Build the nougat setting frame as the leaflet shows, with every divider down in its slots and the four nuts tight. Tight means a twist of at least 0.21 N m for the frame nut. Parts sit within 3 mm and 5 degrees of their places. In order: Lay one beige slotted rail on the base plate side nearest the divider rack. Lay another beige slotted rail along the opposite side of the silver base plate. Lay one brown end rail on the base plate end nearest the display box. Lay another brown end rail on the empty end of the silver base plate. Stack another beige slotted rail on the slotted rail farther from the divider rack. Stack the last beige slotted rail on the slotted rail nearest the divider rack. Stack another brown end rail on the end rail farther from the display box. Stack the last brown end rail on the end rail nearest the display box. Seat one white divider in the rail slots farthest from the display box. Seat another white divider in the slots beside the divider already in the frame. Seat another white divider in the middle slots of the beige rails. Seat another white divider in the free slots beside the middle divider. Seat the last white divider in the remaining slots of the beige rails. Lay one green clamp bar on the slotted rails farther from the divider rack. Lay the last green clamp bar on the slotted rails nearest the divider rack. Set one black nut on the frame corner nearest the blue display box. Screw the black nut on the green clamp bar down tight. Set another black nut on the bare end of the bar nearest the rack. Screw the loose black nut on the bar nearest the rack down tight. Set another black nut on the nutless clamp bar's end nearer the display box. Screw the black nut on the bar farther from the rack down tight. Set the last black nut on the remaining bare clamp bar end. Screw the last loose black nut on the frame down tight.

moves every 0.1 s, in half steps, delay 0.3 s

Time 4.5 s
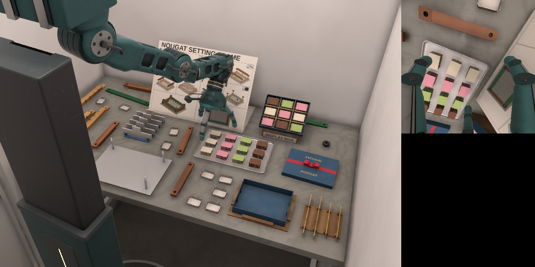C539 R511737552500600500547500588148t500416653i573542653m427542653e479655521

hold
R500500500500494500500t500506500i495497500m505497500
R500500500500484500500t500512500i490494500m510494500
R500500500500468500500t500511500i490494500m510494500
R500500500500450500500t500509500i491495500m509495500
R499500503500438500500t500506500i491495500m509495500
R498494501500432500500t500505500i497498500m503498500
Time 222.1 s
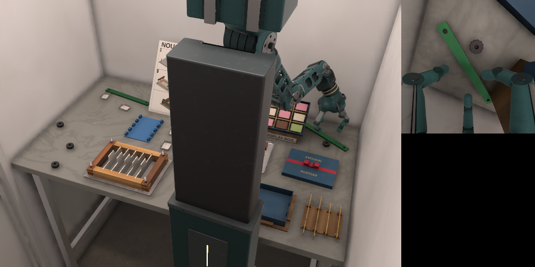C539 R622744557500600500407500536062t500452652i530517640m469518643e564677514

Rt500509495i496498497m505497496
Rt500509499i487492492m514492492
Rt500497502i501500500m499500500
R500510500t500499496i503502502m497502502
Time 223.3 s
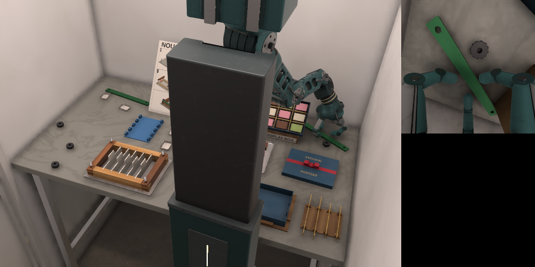C539 R622754557500600500407500537045t500469636i527515636m473515637e565675516

hold
hold
Rt500503500i499499500m501499500
Rt500508500i494497500m506497500
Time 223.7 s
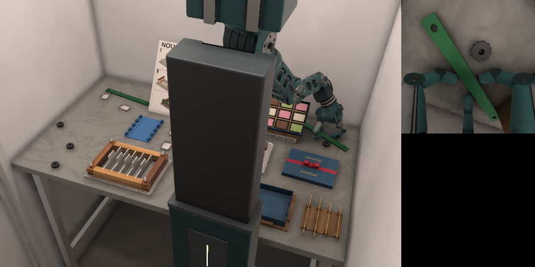C539 R622756557500600500407500536045t500469636i527515636m474515636e566674517

Rt500513500i490494500m510494500
Ri490494500m510494500
Rt500497500i501500500m499500500
Rt500497498i497498497m500500498
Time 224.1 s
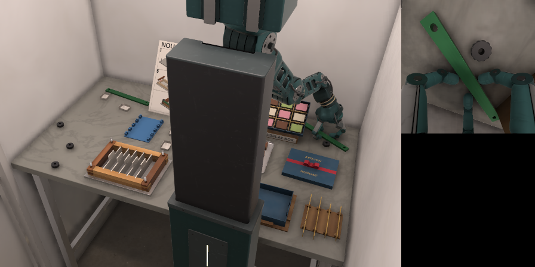C539 R622756557500600500407500536033t500477636i522513636m478512636e566674517

Rt500500497i494497495m503499496
Rm505497496
Rt500505498i492495496m507496496
R502498499t500504499i493496498m506497498
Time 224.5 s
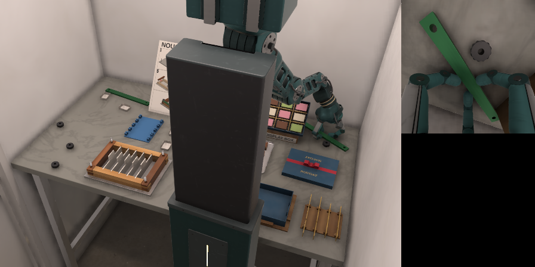C539 R622756557500600500407500537030t500477635i521512635m481511635e566674517

R506494498i492495497m506496497
R512488499t500501500i494496498m503498499
R518482499
R517470502
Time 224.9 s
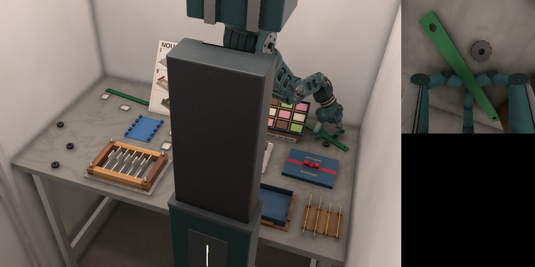C539 R622756557500600500407500537027t500479634i521512635m482510635e566674517

R509456502m503498498
R502444501t500502499i492496496m504498497
R500434500i492495496m505497497
R498430501t500503498
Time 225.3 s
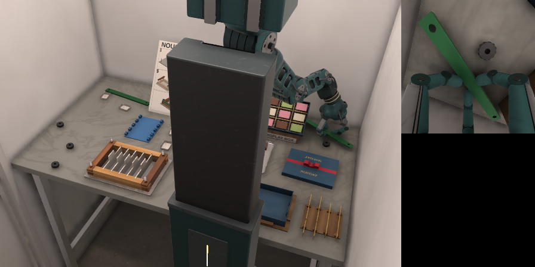C539 R625750557500600500407500537027t500479635i521512636m483510635e567674516

R499430502
R496430501i491495496
R494430500
R482438496
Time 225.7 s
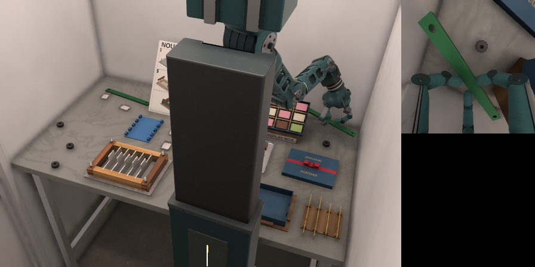C539 R625735557500600500407500536027t500480635i521512636m483510635e565676514

R467444494500498500500
R446454490502496499500
R426464487502494499500
R409476485502494499500
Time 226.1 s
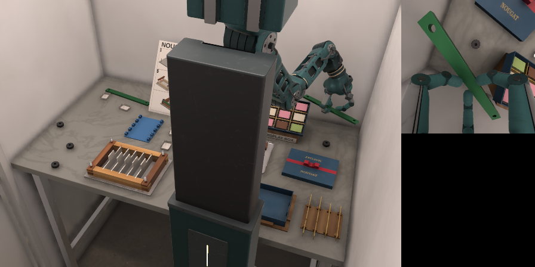C539 R621721557501600500407500536026t500480634i521512636m483510635e563678513

R396486484502492499500
R390494484502490499500i491495495
R390500484504490499500
R390504484504492499500
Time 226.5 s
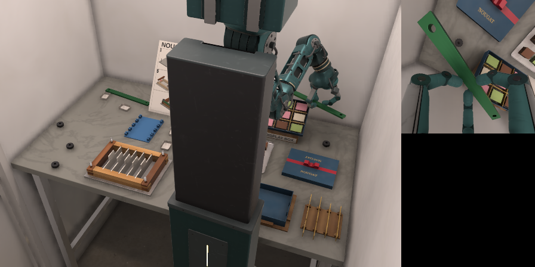C539 R603716554502600503405501531026t500480634i521512636m483510635e552685507

R390510484502492499500
R399518486502492499500
R412526488502494499500
R433536491502496501500
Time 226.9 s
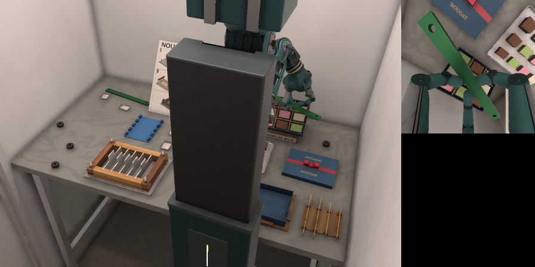C539 R579716550503600506403502525026t500480634i521512636m483510635e539691498

R455544493
R474542495
R489532497
R497518497
